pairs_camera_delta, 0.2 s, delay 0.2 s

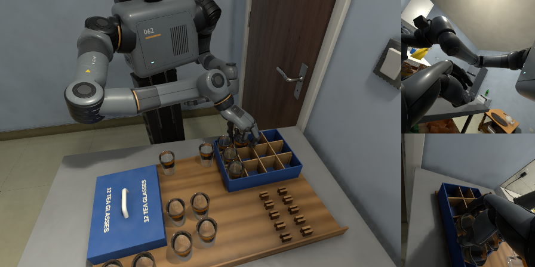R 141 15 769, 5 74 67, 84 33 -43, 62, tips 16 8 124, 27 86 125, 6 86 125, -13 40 63. L -60 -151 874, -97 23 4, -2 -25 97, 15, tips 17 -31 123, 25 -63 124, 6 -63 124, -14 -63 121. Camera 627, -5 -73 -68

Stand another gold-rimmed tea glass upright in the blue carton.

R: position x=-14 y=-2 z=-44 grip=+1 thumb thumb_x=+0 thumb_y=+0 thumb_z=+0 index index_x=+0 index_y=+0 index_z=+0 middle middle_x=+0 middle_y=+0 middle_z=+0 ring ring_x=+0 ring_y=+0 ring_z=+3 | L: position x=+0 y=+0 z=+0 grip=+1 thumb thumb_x=+0 thumb_y=+1 thumb_z=+0 index index_x=+0 index_y=+0 index_z=+0 middle middle_x=+0 middle_y=+0 middle_z=+0 ring ring_x=-1 ring_y=+0 ring_z=+0
